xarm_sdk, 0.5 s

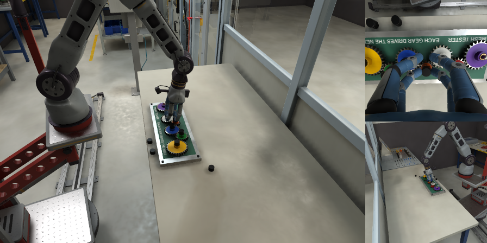R 669 -154 919, -20 5 -98, 22 98 0, 11, tips 19 -13 147, 18 14 147, -18 17 147, -18 -17 147. Base. Camera 358 -970 1548, 33 73 -60, 91 -41 0
arm.set_servo_cartesian([669.3, -153.7, 918.6, 179.9, -12.1, 167.6])
arm.set_gripper_position(75)
arm.move_thumb(18.7, -13.1, 146.8)
arm.move_index(18.4, 14.0, 146.8)
arm.move_middle(-18.4, 16.7, 147.2)
arm.move_ring(-18.4, -17.0, 147.2)
base.move(0.0, 0.0, 0.0)

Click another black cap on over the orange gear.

arm.set_servo_cartesian([669.0, -154.5, 908.7, 179.9, -12.1, 167.6])
arm.set_gripper_position(0)
arm.move_thumb(18.6, 2.3, 138.7)
arm.move_index(18.4, -7.3, 136.5)
arm.move_middle(-18.4, -8.9, 135.5)
arm.move_ring(-18.4, 8.9, 134.5)
base.move(0.1, 0.2, 0.0)
